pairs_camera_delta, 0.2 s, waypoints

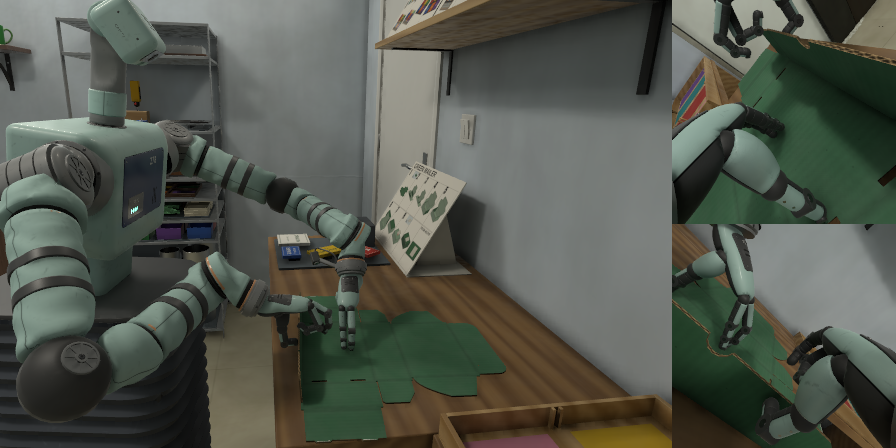R -43 206 812, 40 88 25, 91 -39 -11, 29, tips 14 11 91, 13 67 91, 5 37 62. L 19 220 935, -2 96 29, -4 -29 96, 81, tips 13 11 103, 18 -88 105, 3 -89 105. Camera 1276, 2 -96 -27

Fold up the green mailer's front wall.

R: position x=-24 y=+6 z=+0 rotation rx=-0.1 ry=+0.0 rz=+0.2 grip=-1 thumb thumb_x=-1 thumb_y=+0 thumb_z=+0 index index_x=+0 index_y=+0 index_z=+0 middle middle_x=+0 middle_y=+0 middle_z=+1 | L: position x=-2 y=+5 z=+4 rotation rx=+1.3 ry=+0.0 rz=+0.4 thumb thumb_x=+0 thumb_y=+0 thumb_z=+0 index index_x=+0 index_y=-2 index_z=+0 middle middle_x=+0 middle_y=+6 middle_z=+1
